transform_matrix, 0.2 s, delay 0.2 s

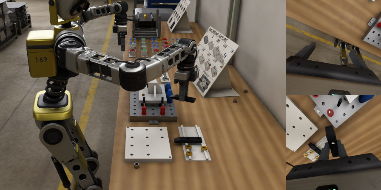R 484 -284 133, 1 0 -100, 61 79 1, 26. L 323 321 182, 0 0 -100, 0 -100 0, 110. Base. Camera 58 -1453 690, 20 89 -41, 98 -21 2
right matrix: -0.792 0.611 0.006 0.484 0.611 0.792 0.001 -0.284 -0.004 0.005 -1.000 0.133; gripper: 0.026
left matrix: 1.000 0.001 0.001 0.323 0.001 -1.000 0.001 0.321 0.001 -0.001 -1.000 0.182; gripper: 0.110
base: 0.000 0.000 0.000

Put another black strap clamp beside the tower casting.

right matrix: -0.357 0.934 0.001 0.455 0.934 0.357 -0.003 -0.234 -0.003 0.000 -1.000 0.137; gripper: 0.000
left matrix: 1.000 0.000 0.000 0.322 0.000 -1.000 0.001 0.321 0.000 -0.001 -1.000 0.182
